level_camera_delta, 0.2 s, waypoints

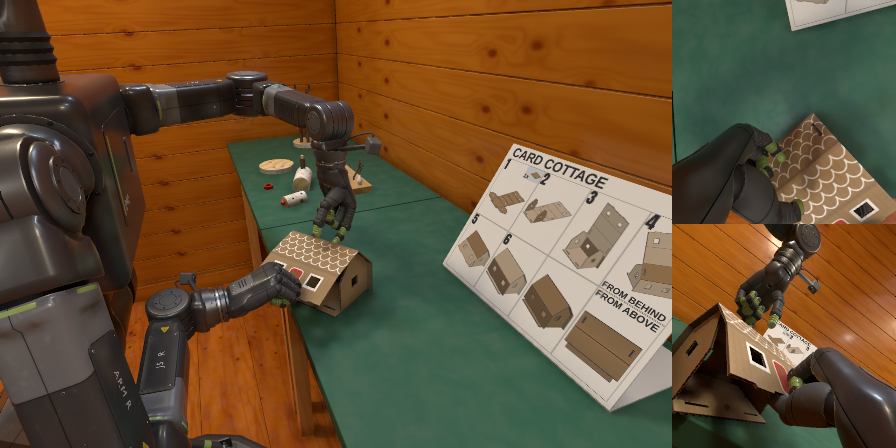R -84 445 613, 71 62 32, 59 -78 21, 0, tips 34 57 112, 21 42 62, 6 40 64, -10 38 59, -22 37 55. L -33 376 716, -41 77 -49, -51 -63 -58, 32, tips 15 -15 124, 15 -81 125, 6 -44 74, -10 -40 66, -21 -39 60. Base. Camera 503, -2 44 90, 100 4 0

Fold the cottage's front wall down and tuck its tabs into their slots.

R503490506511500493500t500507495i500499501m500500501r500500499l500500500 L497505498499501502503t500500500i499495500m500500499r500500499l500500499
